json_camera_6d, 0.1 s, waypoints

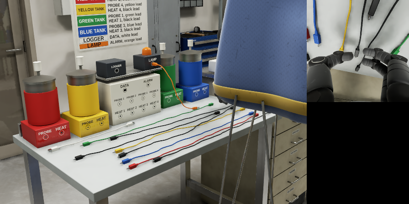R 402 5 1840, 16 90 40, -80 -12 59, 22, tips 0 -23 159, 15 22 160, -15 22 160. Base. Camera 575, -3 -96 -28
{"arm": {"position": [0.402, 0.005, 1.840], "rotation": [-0.580, 0.413, -0.702, -0.799, -0.123, 0.588], "gripper": 0.022, "thumb": [0.000, -0.023, 0.159], "index": [0.015, 0.022, 0.160], "middle": [-0.015, 0.022, 0.160]}, "base": [0.000, 0.000, 0.000]}

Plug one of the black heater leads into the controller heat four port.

{"arm": {"position": [0.404, 0.016, 1.844], "rotation": [-0.577, 0.409, -0.707, -0.803, -0.123, 0.584], "gripper": 0.022, "thumb": [0.000, -0.023, 0.159], "index": [0.015, 0.022, 0.160], "middle": [-0.015, 0.022, 0.160]}, "base": [0.000, 0.000, 0.000]}
